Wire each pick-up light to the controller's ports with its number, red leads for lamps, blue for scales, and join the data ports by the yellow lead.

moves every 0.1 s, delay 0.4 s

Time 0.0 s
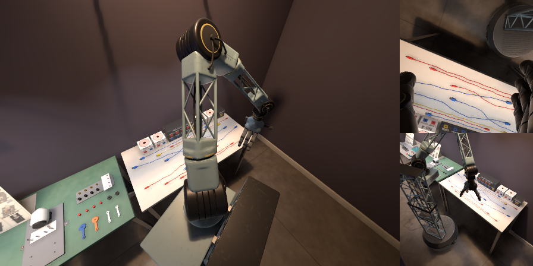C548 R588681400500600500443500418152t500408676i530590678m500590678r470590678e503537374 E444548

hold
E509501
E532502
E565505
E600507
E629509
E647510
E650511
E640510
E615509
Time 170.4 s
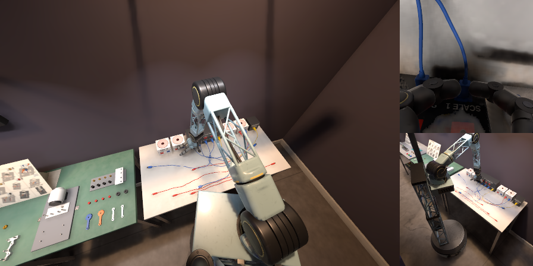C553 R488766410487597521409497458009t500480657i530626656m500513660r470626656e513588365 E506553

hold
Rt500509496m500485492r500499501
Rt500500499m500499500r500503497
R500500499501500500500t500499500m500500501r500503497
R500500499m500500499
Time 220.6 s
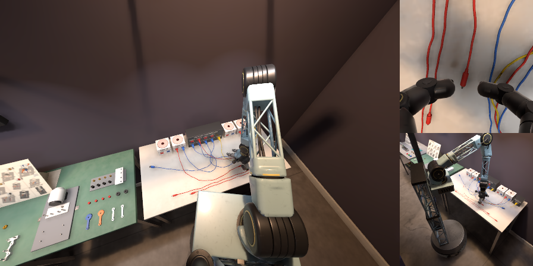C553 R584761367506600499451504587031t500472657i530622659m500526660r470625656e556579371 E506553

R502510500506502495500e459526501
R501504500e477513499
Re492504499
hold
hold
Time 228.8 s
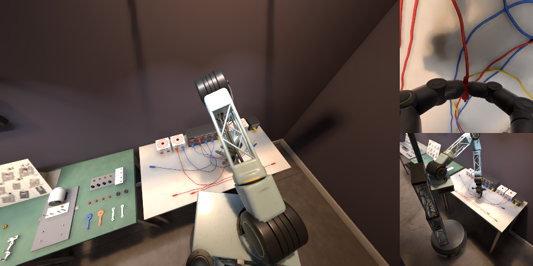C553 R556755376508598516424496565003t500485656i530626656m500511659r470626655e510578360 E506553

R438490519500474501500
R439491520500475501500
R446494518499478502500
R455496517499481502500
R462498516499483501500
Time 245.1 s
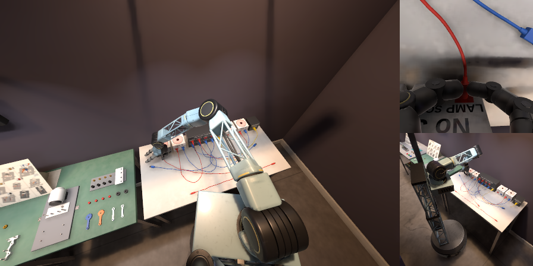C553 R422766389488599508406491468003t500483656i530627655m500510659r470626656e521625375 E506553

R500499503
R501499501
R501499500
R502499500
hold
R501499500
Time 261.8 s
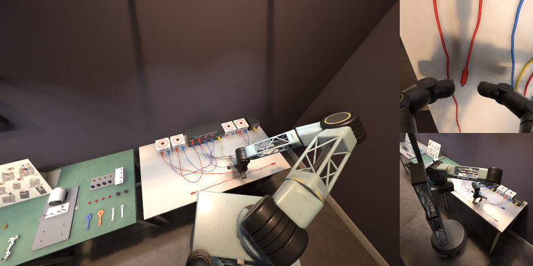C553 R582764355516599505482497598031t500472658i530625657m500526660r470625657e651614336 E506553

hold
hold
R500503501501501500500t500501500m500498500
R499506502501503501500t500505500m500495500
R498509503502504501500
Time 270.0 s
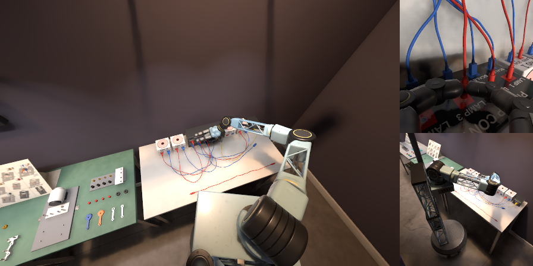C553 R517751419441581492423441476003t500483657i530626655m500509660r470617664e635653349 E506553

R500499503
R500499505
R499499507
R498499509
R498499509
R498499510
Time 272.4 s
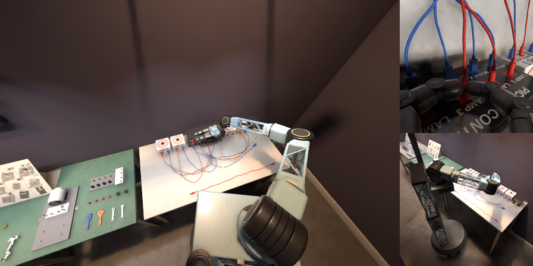C553 R516750421441581492423441476004t500483657i530626655m500510661r470617663e634652350 E506553

R502497500501501500500t500492500i500499501m500512499r500504496
R509492497501502499500t500490501m500513500r500508494e510494493
R518487492501504498500t500491500m500511500r500507494
R533485487502508497500t500495501r500505496
R546488483502513495500t500498500e536464473
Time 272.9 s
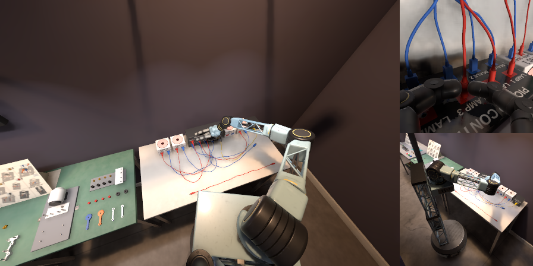C553 R516750421441580494423441476011t500480657i530626655m500514660r470616664e635652349 E506553

R557492480502516494500r500501499e539459467
R561496478502517493500t500501500e535455467
R562500477502518492500e530452469
R562502477501518492500r500503497e524455470
R562503477501518492500e520460471
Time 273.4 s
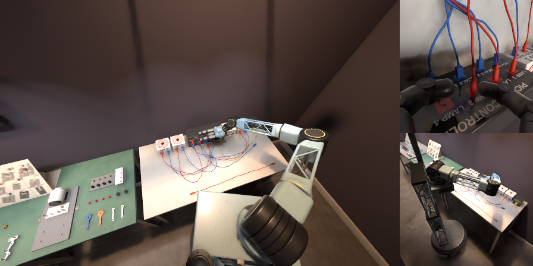C553 R531745415445583504417446486033t500471658i530625656m500527660r470625657e649638338 E506553

R562503478500517492500e518465471
R562503478500517492500e517474470
R561507478499518491500e518484468
R561506478499518491500e518491466
R561506478498517491500e517495466
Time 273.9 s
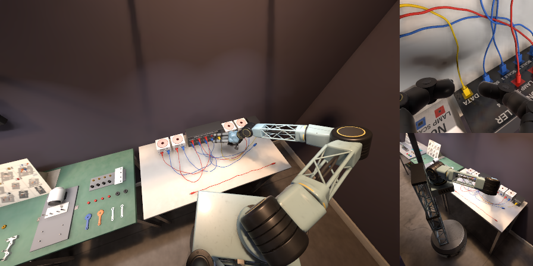C553 R563744405460589522410457512032t500471658i530625656m500527660r470622659e662616323 E506553

R561507478498517492500
R561508479498518492500
R561508479497518492500e512499470
R561508478497517492500e511499471
R560509478496517492500e509500475
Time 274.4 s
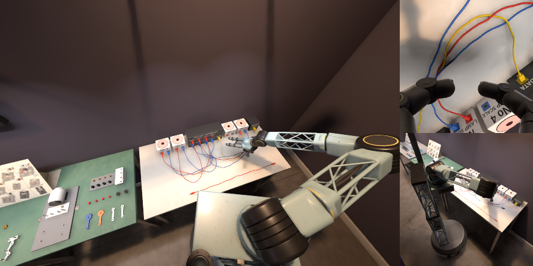C553 R594748394481594529413470539032t500472658i530625656m500527660r470622659e671612305 E506553

R560510479496517492500e507499479
R560512479495517493500e505501483
R559514479495517493500e504502487
R555518480495517493500e503507492
R547522484495515494500e503513495
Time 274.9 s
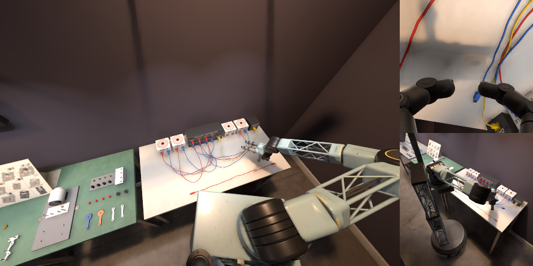C553 R625753383501596527426483565032t500472658i530625656m500527660r470622659e676612291 E506553

R533525489496511496500
R518523494498506497500
R506516497
hold
hold
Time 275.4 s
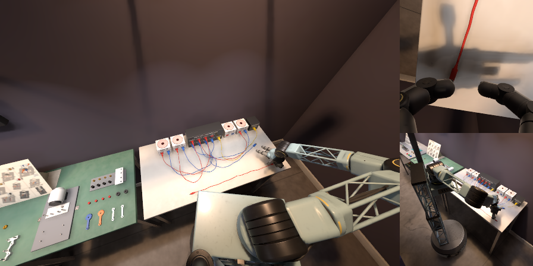C553 R653762374517597516446496584032t500472658i530625656m500527660r470622659e678616286 E506553

R499499501500500500500
hold
hold
R498503501t500503500m500497500r500502498
R497505502500501500500t500505500m500495500
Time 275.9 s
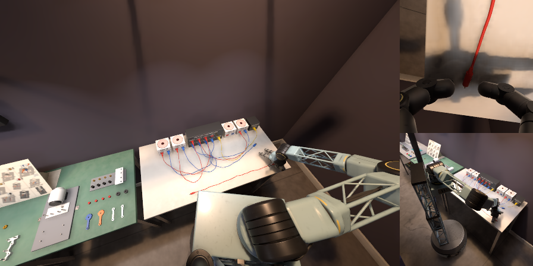C553 R656767372520597514449498586032t500472658i530625656m500527660r470622659e678619287 E506553

R497509502
R497510502500501500500m500495500r500503497
R498510501500501500500t500503500m500495500
R499509501e500510501
R500507500t500503500m500495500e502508498
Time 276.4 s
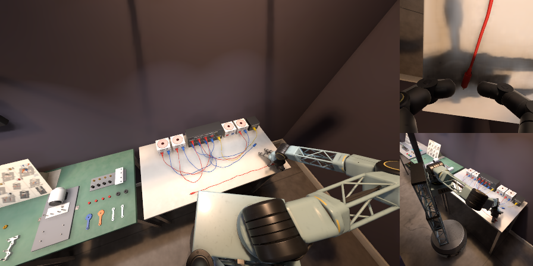C553 R655769373520597514450498586024t500475658i530625656m500523660r470621660e678621288 E506553

R500505499t500503500m500495500
R500503500t500503501
R499504500t500503501i500499501m500495501
Rt500503501m500496501
R499504500t500503501m500496501
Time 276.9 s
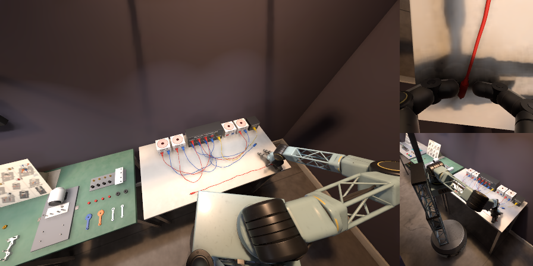C553 R654772374520597514451497587015t500478657i530625656m500517660r470621660e678624289 E506553

Rt500501499i500498502m500496498r500503497
R500505500t500507496i500494505m500486491r500500499
Rt500514492i500493506m500477484r500497503
Rt500515491m500475482r500494505
Rt500517491i500493506m500475483r500494505
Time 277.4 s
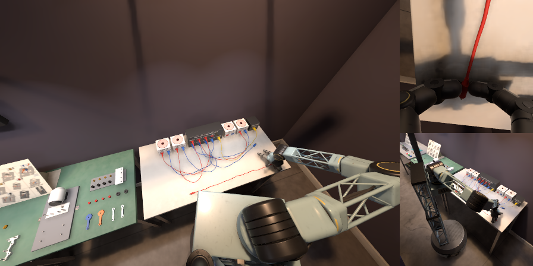C553 R654773374519597514451497587007t500482657i530625656m500512660r470621660e678625289 E506553

Ri500502498r500507494
Ri500503497r500507494
Rt500516491i500504496r500508493
Rr500507494
Ri500500501
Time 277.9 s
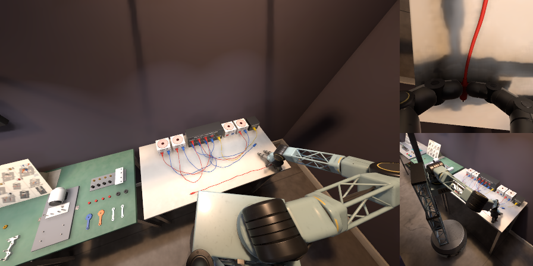C553 R654773374519597514451497587004t500483656i530625656m500510658r470615665e678625289 E506553

Ri500498502
hold
hold
Ri500505494
hold
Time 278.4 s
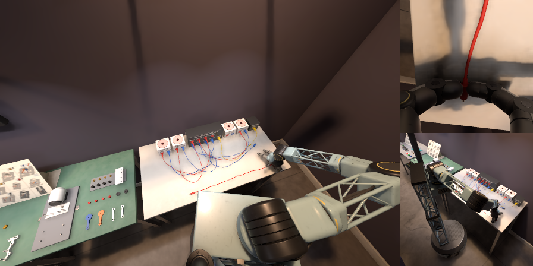C553 R654773374520597514451498587004t500483656i530629653m500510658r470626656e678625289 E506553

hold
R498493502500499500500i500506494
R495482506500497500500
R488471515500490500500e497475507
R480468523500483501500e494471514
R472471530500477502500e490474523
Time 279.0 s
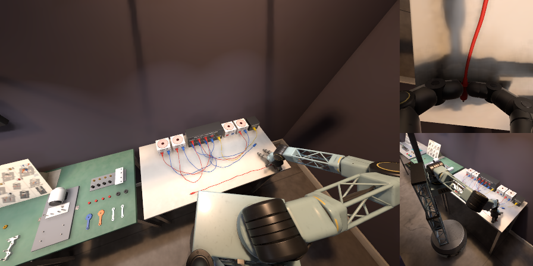C553 R654773374519597514451497587004t500483656i530627655m500510658r470626656e678624289 E506553

R466477534499475502500e488478528
R460484535499474502500e486485532
R458487535499474502500e485489533
R456490534499474502500e485492532
R455492533499474502500e484495532
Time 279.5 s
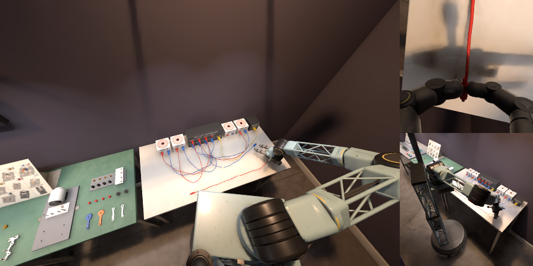C553 R645760383514597519430496571003t500483656i530632649m500510659r470626656e674612297 E506553

R454495531499474502500e482498534
R453497530499473502500e482503533
R452499529499473502500e482507532
R452500528499474502500e481510532
R452501527499474502500e481512530
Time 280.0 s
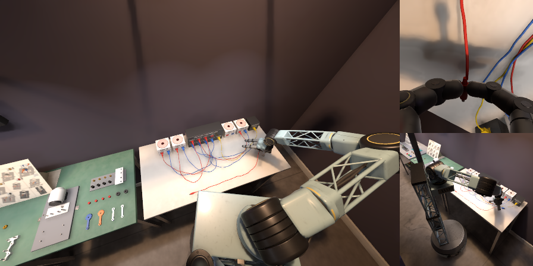C553 R623754400502598521406495533003t500483656i530632649m500510659r470626656e666608314 E506553

R451503526499475501500e480516530
R449507527498477501500e477523533
R447510528499481501500e472522536
R449518527499489501500e469524536
R454522525e469524533
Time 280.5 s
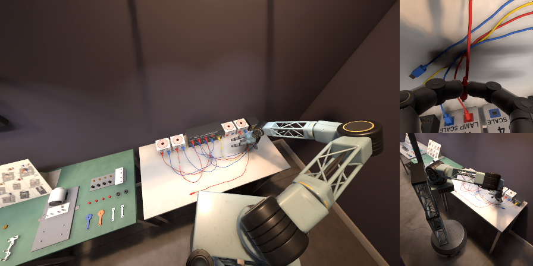C553 R599754414490598517401492488003t500483656i530632649m500510659r470626656e656613330 E506553

R467523520e476524525
R482521515
R494514507
R499505503
hold
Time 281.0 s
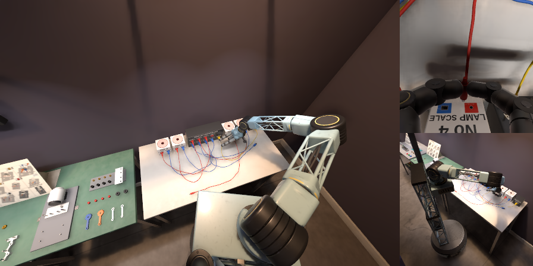C553 R574761427486598512406491466003t500483656i530632649m500510659r470626656e642624347 E506553

R501499500501500500500
hold
hold
R499498503499498499500
R497497506498496499500
